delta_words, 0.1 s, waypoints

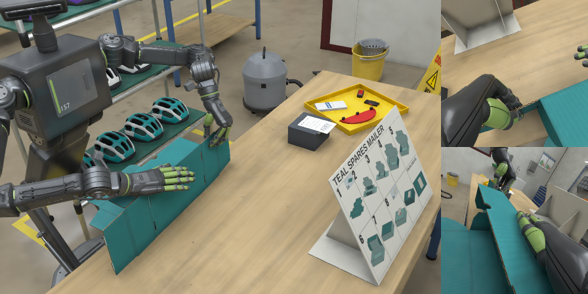R -227 809 999, 19 92 36, 89 -31 33, 27, tips 50 106 73, 27 143 97, 4 153 102, -18 147 95, -40 123 85. L -82 769 1186, -36 92 -14, -83 -25 50, 0, tips 16 -36 125, 21 -49 125, 4 -52 125, -12 -51 123, -27 -49 109. Base. Camera 1768, -4 55 83, 100 7 0

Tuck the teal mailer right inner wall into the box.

R down 4 tipaway 0 open 1t501499502i500500500m500501500r500500500l500499500 L right 18 near 4 cw 3t501487496i500504498m500502499r501504498l499501500 B500500500
